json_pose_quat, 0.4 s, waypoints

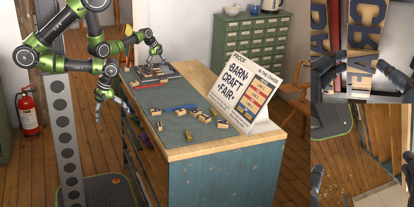R 108 -226 96, 27 -3 -96, 96 -11 27, 126, tips 0 -75 146, 12 74 147, -12 74 147. L 503 393 52, -1 -3 -100, 100 4 -1, 45, tips 0 31 145, 12 -31 147, -12 -31 147. Base. Camera -92 -1599 876, 25 85 -47, 96 -29 -1
{"right": {"position": [0.108, -0.226, 0.096], "rotation": [0.102, 0.740, 0.658, 0.091], "gripper": 0.126, "thumb": [0.000, -0.075, 0.146], "index": [0.012, 0.074, 0.147], "middle": [-0.012, 0.074, 0.147]}, "left": {"position": [0.503, 0.393, 0.052], "rotation": [0.005, 0.694, 0.720, -0.014], "gripper": 0.045, "thumb": [0.000, 0.031, 0.145], "index": [0.012, -0.031, 0.147], "middle": [-0.012, -0.031, 0.147]}, "base": [0.000, 0.000, 0.000]}

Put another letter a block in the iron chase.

{"left": {"position": [0.503, 0.392, 0.043], "rotation": [-0.006, 0.694, 0.720, -0.003], "gripper": 0.030, "thumb": [0.000, 0.021, 0.142], "index": [0.012, -0.022, 0.145], "middle": [-0.012, -0.022, 0.145]}}
